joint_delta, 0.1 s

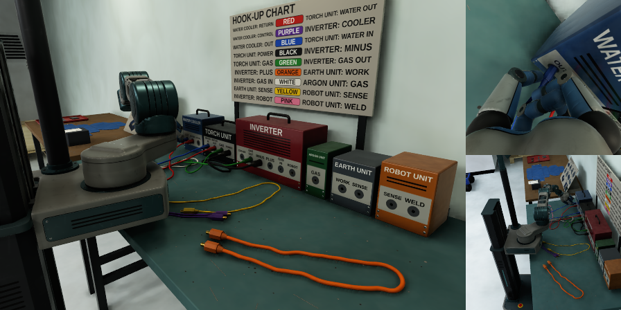R joints -39 -50 75 42 55 37 123, 427 642 58, 65 13 -75, 20 -98 1, 7, tips 0 -13 159, -13 0 128, 0 13 155, 23 0 97. Torso joints 594. Base. Camera -10 -726 391, 45 85 -28, 88 -47 -2

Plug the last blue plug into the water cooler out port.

R502505502497497494500493t500520488i499500499m500494498r501500502 B500500500
